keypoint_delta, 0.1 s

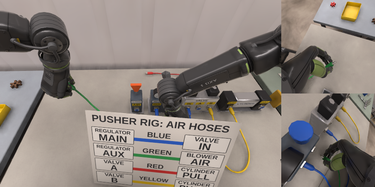R 124 544 271, -31 95 -2, 95 31 2, 9, tips 15 34 124, 24 58 125, 6 58 125, -11 43 56, -22 42 51. L -249 367 315, 8 85 51, 59 -45 66, 10, tips 15 -34 124, 24 -58 125, 6 -59 125, -10 -43 56, -22 -42 51. Base. Camera 600, 0 79 61, 100 0 0

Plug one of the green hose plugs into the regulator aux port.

R501500506508502499492497499t502528488i497487495m499485492r500500500l501500500 L500500500494504494505496507t503474489i497513495m499513494r500500500l501501501 B500500500
